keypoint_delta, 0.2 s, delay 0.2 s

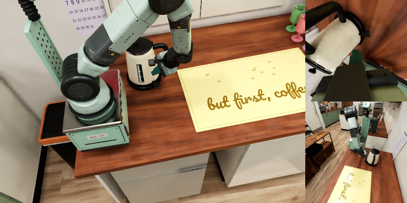R -61 780 742, -53 79 31, 37 54 -75, 0. Camera 1819, -7 80 59, 100 9 0

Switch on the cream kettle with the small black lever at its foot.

R500563505494498497498502490
